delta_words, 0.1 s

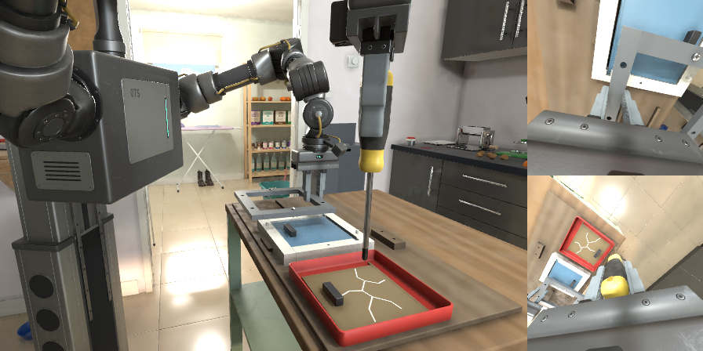R 111 20 314, 0 100 0, -38 0 -92, 32. L 128 233 751, -1 100 0, -96 -1 -28, 24. Base. Camera 1216, 0 23 97, 100 0 0

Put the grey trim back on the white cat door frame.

R up 1 close 32 L right 34 near 46 tipaway 0 close 24 B500500500
